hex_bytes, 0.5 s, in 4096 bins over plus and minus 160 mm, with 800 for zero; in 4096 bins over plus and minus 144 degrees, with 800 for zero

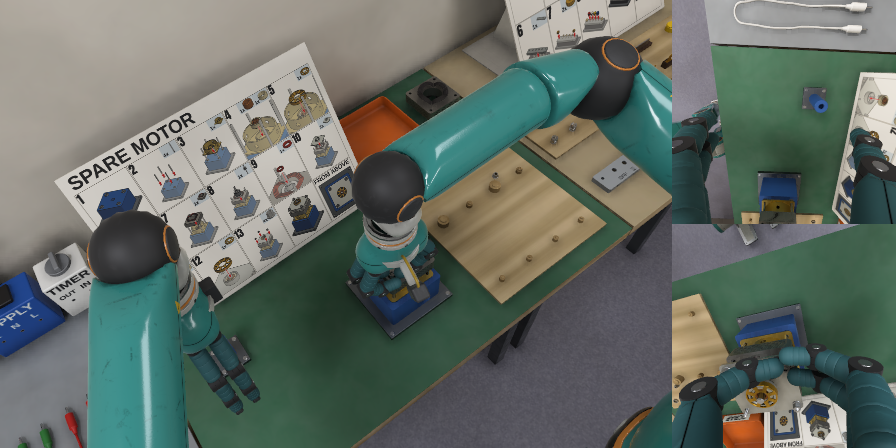R 10 649 346, 2 99 10, -91 6 -41, 0, tips 0 -9 129, 12 4 128, -12 10 131. L -217 606 237, 0 100 0, -57 0 82, 126, tips 0 76 146, 12 -74 147, -12 -74 147. Base. Camera 778, -9 82 56, 99 11 0

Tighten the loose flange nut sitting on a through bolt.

7CE8458047FF7FBB73FFF8008107FA80080080080080080080080080080080080000B800800800800800800800800800800800800
